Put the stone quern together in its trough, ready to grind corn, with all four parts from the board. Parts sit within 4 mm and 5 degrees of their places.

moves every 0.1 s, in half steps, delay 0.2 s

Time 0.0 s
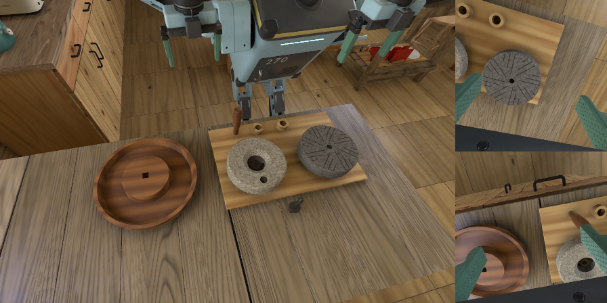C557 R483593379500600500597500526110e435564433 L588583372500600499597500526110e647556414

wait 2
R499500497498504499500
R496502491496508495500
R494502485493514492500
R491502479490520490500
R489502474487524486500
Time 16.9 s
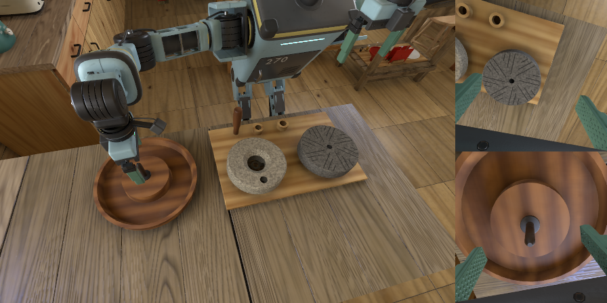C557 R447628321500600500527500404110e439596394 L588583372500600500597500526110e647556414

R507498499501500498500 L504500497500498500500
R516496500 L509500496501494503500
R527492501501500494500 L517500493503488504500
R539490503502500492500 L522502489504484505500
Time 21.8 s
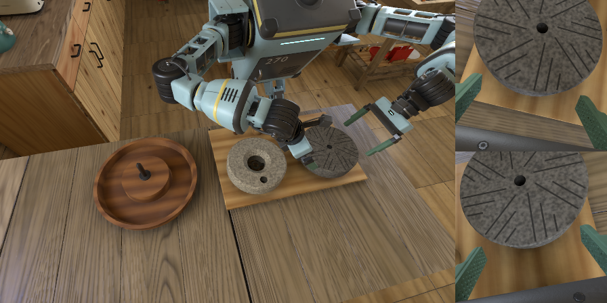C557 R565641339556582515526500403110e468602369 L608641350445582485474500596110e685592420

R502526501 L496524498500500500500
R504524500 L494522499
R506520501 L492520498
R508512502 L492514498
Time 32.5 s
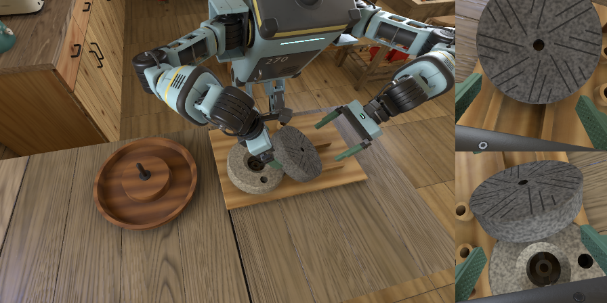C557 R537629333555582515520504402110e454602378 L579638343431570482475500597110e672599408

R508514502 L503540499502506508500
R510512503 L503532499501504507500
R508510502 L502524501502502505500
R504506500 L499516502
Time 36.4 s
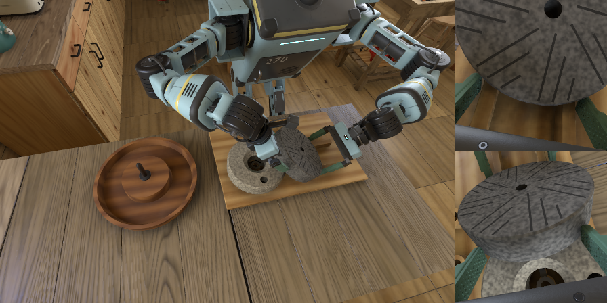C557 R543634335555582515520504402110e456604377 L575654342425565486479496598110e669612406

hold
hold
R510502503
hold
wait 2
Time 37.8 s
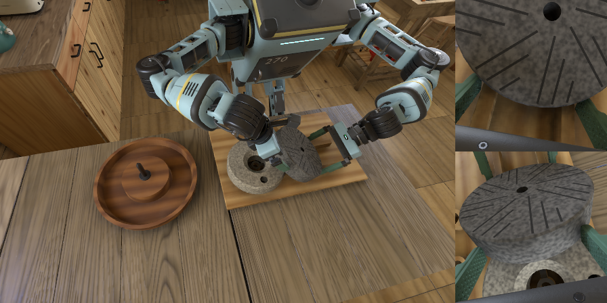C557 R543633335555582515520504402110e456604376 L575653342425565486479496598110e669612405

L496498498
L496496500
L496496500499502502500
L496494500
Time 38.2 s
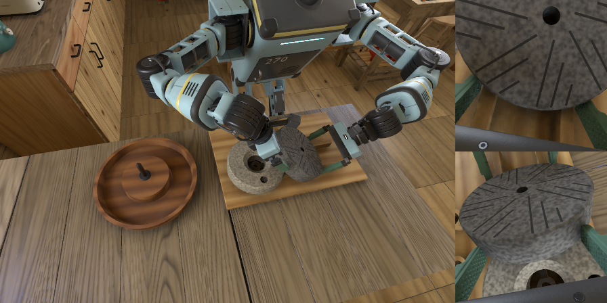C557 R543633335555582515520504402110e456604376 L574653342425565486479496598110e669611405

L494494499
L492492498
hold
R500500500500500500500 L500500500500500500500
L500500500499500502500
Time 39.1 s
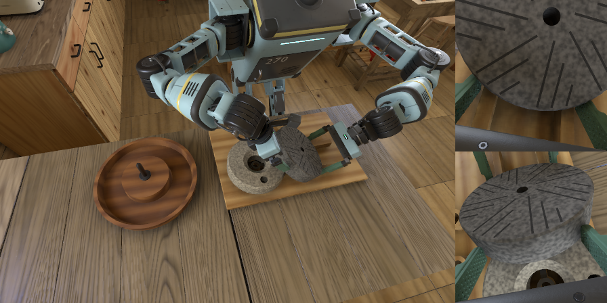C557 R543633335555582515520504402110e456604376 L574653342425565486479496598110e668611405

L497498501
L495496502
L493498501
L491500500
hold
L491502500
L489504499
L488506498
L487506500
L487506500
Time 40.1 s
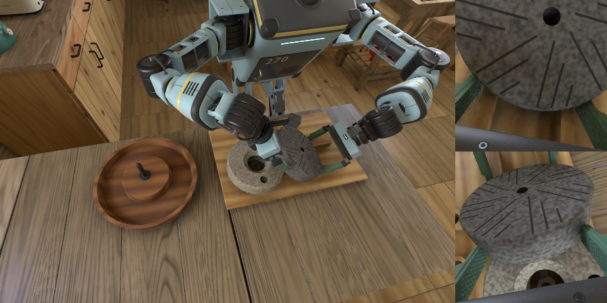C557 R543633335555582515520504402110e456604376 L574653342425565487479496598110e668612405

L487506500
hold
hold
hold
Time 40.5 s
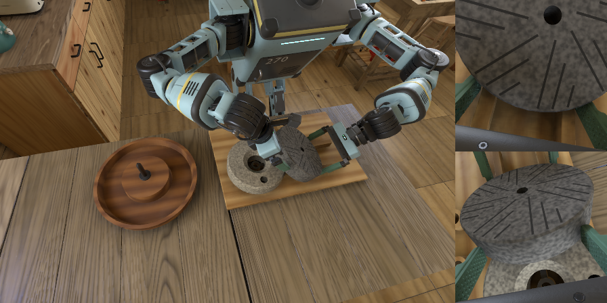C557 R543633335555582515520504402110e456604376 L573654341425565487479496598110e668612405

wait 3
R496500498499500502500
R495498497499500506500
R490496497499500511500
R487496495498500512500
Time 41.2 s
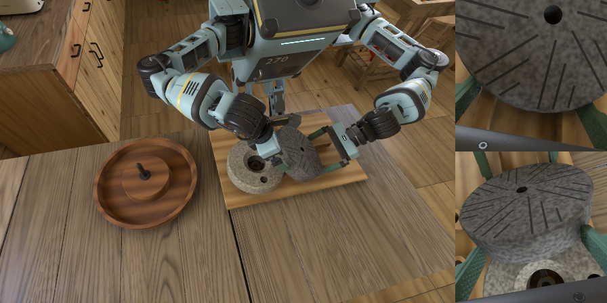C557 R543633335553583514520504402110e456603376 L573654342425565487479496598110e668612405

R489500496496500516500
R492502498495498518500
R494502499497498519500
R492504498498500517500
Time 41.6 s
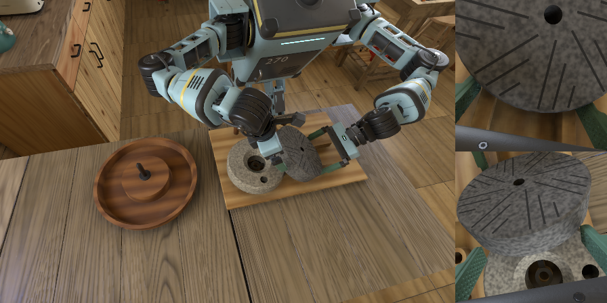C557 R541633334543589512520504402110e459601375 L573654342425565487479496598110e668612405

R492504498498500517500
R494506499495498518500
R493506501497498519500
R493506501498500517500
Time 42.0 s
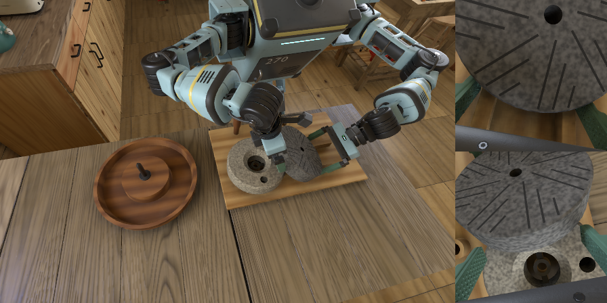C557 R540634334531594510520504402110e462598373 L573654342425565487479496598110e668612405

R494506499496500516500
R492508498495500518500
R496514498496500516500
R500518500497498514500
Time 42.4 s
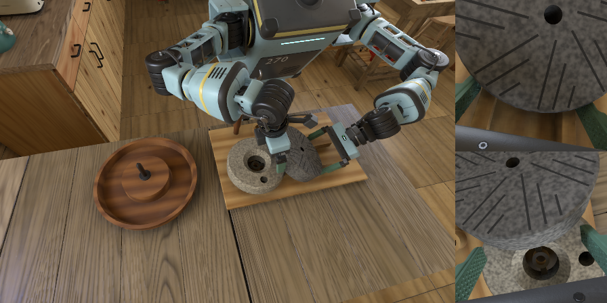C557 R539635334519598508520504402110e465596371 L573654341425565487479496598110e668612405

R502520501498498512500
R504516502500500509500
hold
R498504499
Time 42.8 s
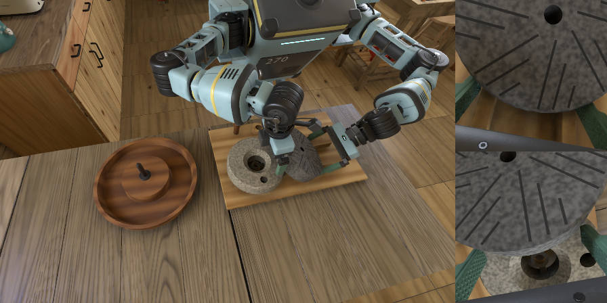C557 R539639334510599506520504402110e468596370 L573654341425565487479496598110e668612405

hold
hold
hold
hold
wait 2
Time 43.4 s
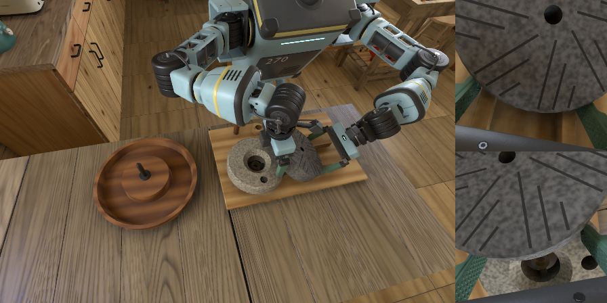C557 R539639334510599506520504402110e469596370 L573654341425565487479496598110e668612405

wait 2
R500502500 L489500499
R502504501 L489498499
R506506501
R506506501 L489496499
R509508500 L488496498
R509508500
R509508500
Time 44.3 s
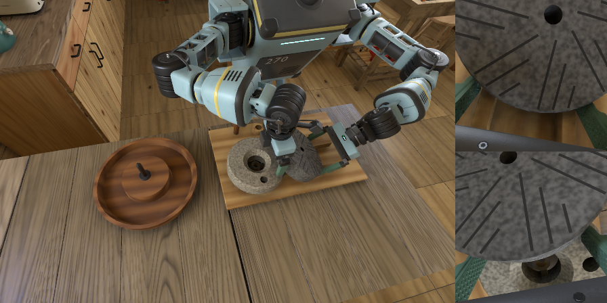C557 R540640334509599506520505402110e469596369 L573654341426566487479496598110e667612404

L489496496500500504500
hold
hold
hold
hold
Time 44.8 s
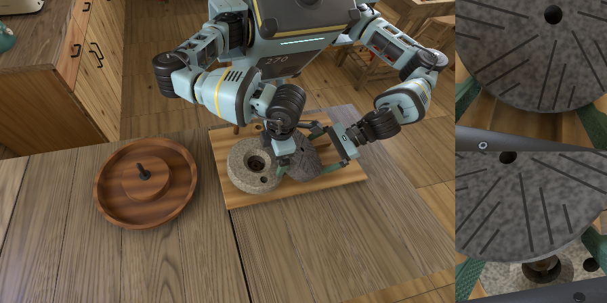C557 R540640334509599507520505402110e469596369 L573654341425565487480496598110e667612404

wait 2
R512506500 L486494497
hold
R513506500e506494497 L484492496
L481490497
R516504500 L480488496498500504500
L478484495
R518502501 L478482495
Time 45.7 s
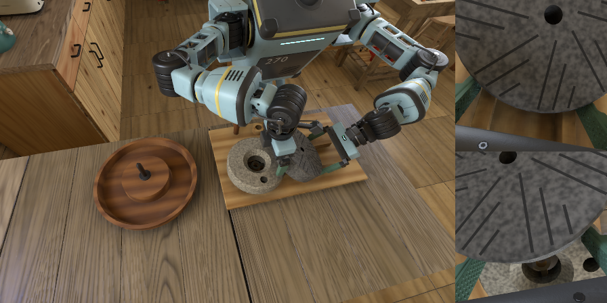C557 R540640334508599507520505402110e469595369 L573654341426566488480495598110e667612404

R520502502 L478478495
L478476495
R521500503 L480472496
R521498503 L480470496
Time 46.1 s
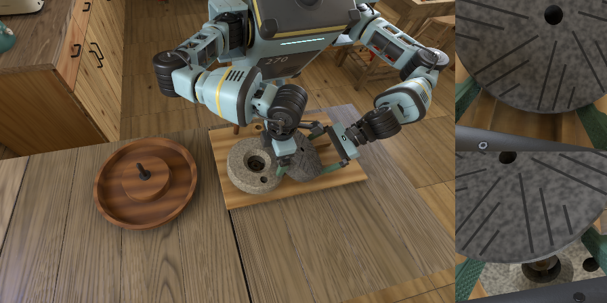C557 R540640334508599507520505402110e470595369 L573654341427568488480495598110e667611404

R523498504 L481468497
R522496505 L483464498
R524496506 L485462499
R524494506 L485462499
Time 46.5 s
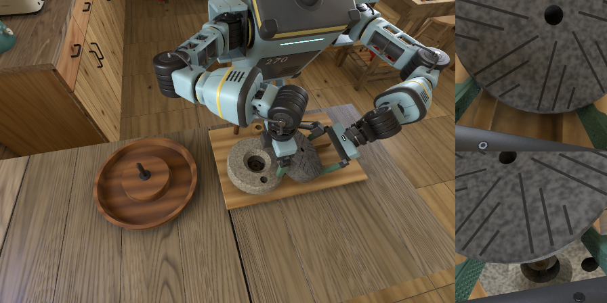C557 R540640334507599507520505402110e470595369 L573654341428568489480495598110e667610404

L487460500
hold
R522496505 L485464499
hold
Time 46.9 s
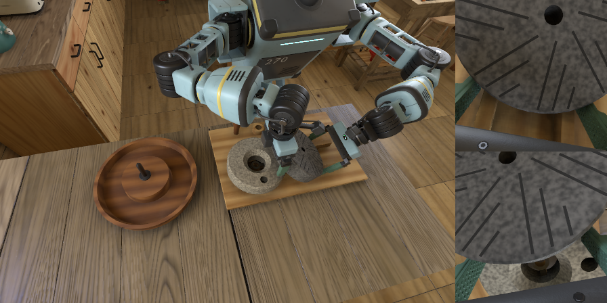C557 R540639334507600507520505402110e470595369 L574652341428568488480495598110e667610404

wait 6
L484466500
R519496506497500494500 L482466499494500511500
R519496506496500491500 L483464498493500508500
L480464498
R517494507496500491500 L479464497493500508500
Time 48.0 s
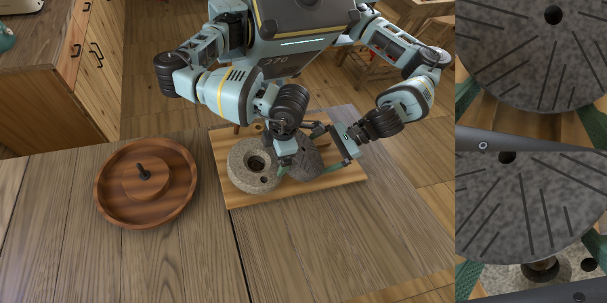C557 R540639334508599506520504402110e470595369 L574652341429569488479496598110e667609404

R515494506496500491500 L478462499493500508500
R515494506497500489500 L476462498493500508500
L475464500493500508500
R517492507496500491500 L477464501493500508500
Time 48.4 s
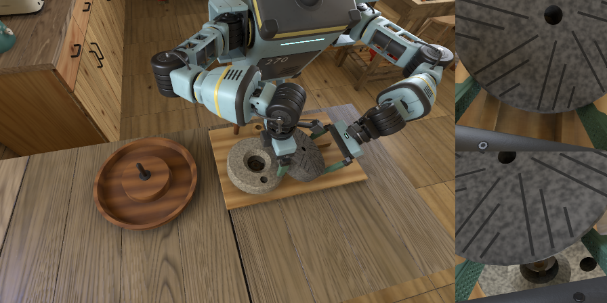C557 R540639333511599504520502402110e468596370 L575651340430571487480498598110e667607404

R519492506497500489500 L477462501493500508500
L477462501496500507500
R520492509499500490500 L477462501496500507500
R520492509500500488500 L477464501496500507500
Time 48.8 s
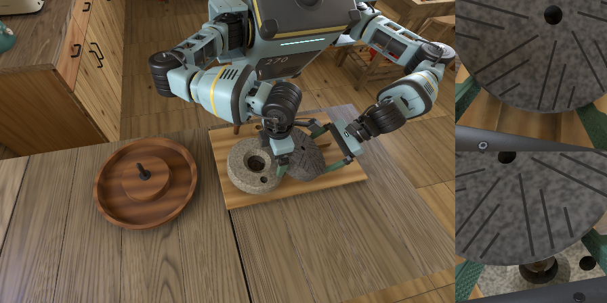C557 R540639333513599504520501402110e467596371 L575650340433573486479499598110e666605403

L477464501498500508500
R519492506501500489500 L477462501498500508500
R519490506 L477462501
R519490508500500488500 L477464501496500507500
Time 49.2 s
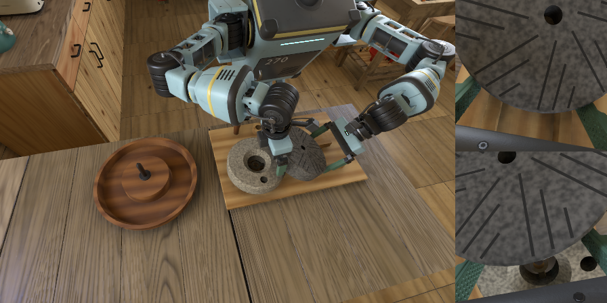C557 R540639333516599504520501402110e466597371 L575648340435575487479499598110e665603403

R520490509 L477464501496500507500
R521490507499500490500 L477464501496500507500
R523492508499500490500
R523492508500500491500 L477468501497500510500
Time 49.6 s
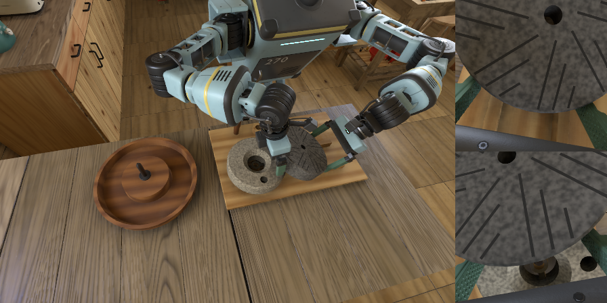C557 R539639333519598505520501402110e465597372 L575647340437577487480500598110e664601403

R521492507500500491500 L477468501497500510500
hold
hold
hold
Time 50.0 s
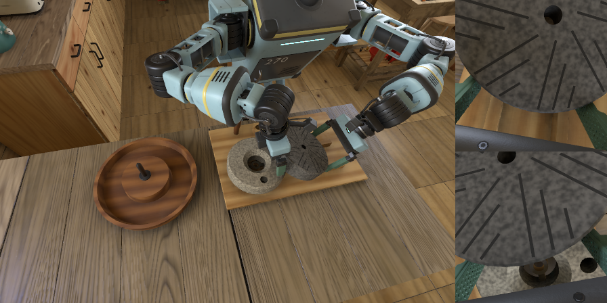C557 R540639333521598505520501402110e464598372 L576646340438578488480499598110e664600403

hold
R520490509
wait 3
R523490508 L478472502
R525490509
R527490508 L482472504
R529492509 L485472506
R531492510 L488472505
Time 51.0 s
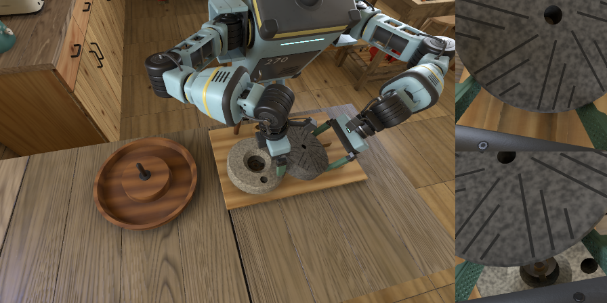C557 R540639334521598505520501402110e464598372 L576646341438578488480499598110e665600403

R531490510 L488474505
R531488510 L488474505
R531490510 L488474505
R531490510 L491476504
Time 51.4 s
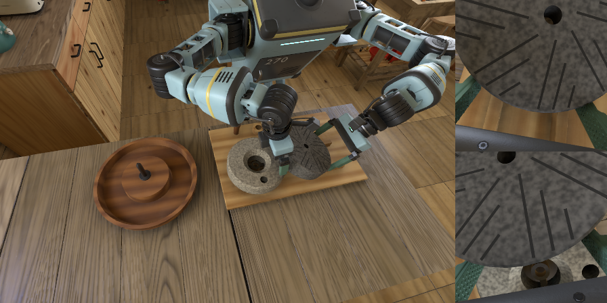C557 R542639334521598505520501402110e466598371 L578646341438578488479499598110e667600404

R529490509 L491478504
R528490511 L491478504
R526490510 L491480504
R528492511 L491482504
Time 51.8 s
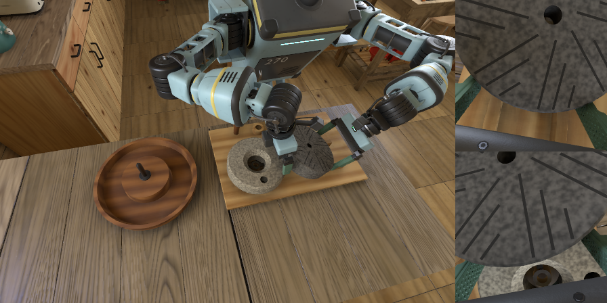C557 R545639335521598505520501402110e467598370 L581647342438577487479499598110e669601405

R529492509 L491484504
R527494508 L489484503
R526494507 L487484502
R521496507 L485484503
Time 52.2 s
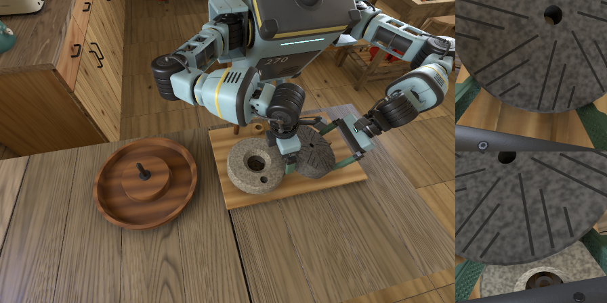C557 R548640336521598505520501402110e469598369 L583649343438577487479499598110e670602406

R519498506 L485484503
R519498506 L483486502
R519498506 L483488502
hold
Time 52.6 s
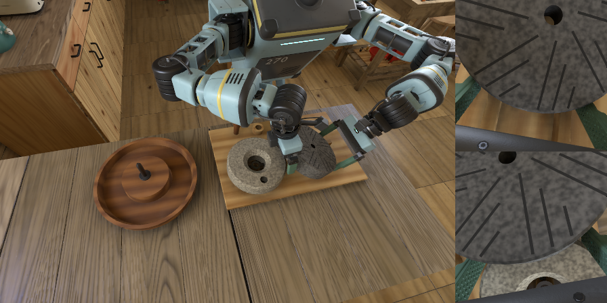C557 R548641336521598505520500402110e469599369 L584649343437577487479500598110e671603407

hold
hold
hold
hold
hold
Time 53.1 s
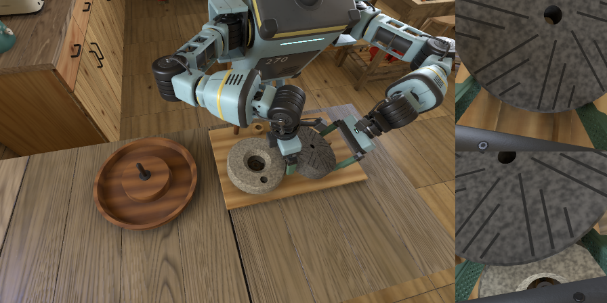C557 R548641336521598505520500402110e469599369 L584649343437576487479500598110e671603407

hold
R522492505
L485490503498498508500
L484494505499496511500
L485496506498496512500
R520490509 L485500506498494512500e509506505
Re503494499 L485504506498492512500
R519490508 L484508505498494512500
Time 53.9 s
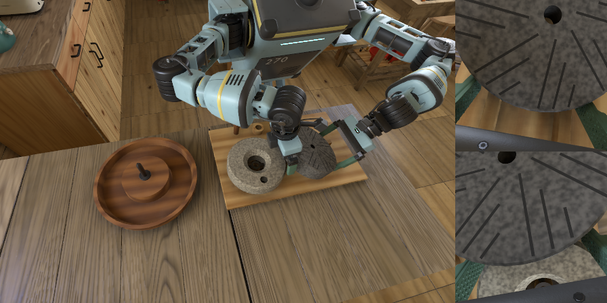C557 R548642335521598505521500402110e469599369 L584649343434573485478500598110e673604408

L483512502499496511500
L481514501499498511500
L479518500499498511500
L479518497497498510500
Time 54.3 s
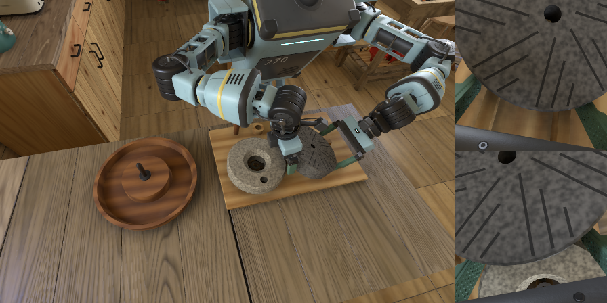C557 R548641336521598505520500402110e469598369 L583650343429568482475500597110e675608409

L479518497497498510500
R516492504 L477518496497500510500
L475518496497500510500
R514490503 L472516496498498508500
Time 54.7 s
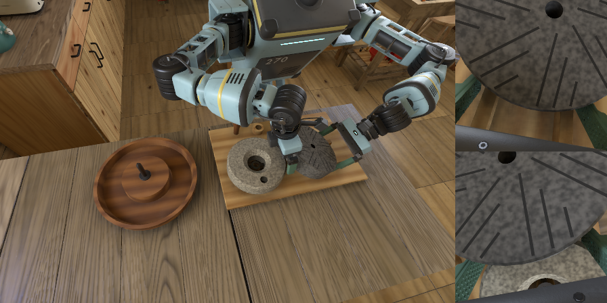C557 R548641336521598505520500402110e469598369 L582652343425563481475500597110e676613410

L471516495500498509500
L471514495
L472512496498498504500
L474508497498498504500
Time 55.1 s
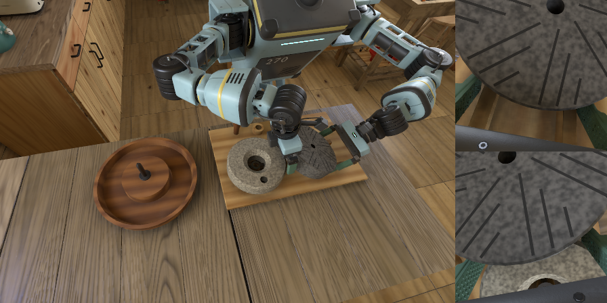C557 R548641336521598505520500402110e469598369 L582654343421558480475499597110e677616411

hold
R513490505
hold
hold
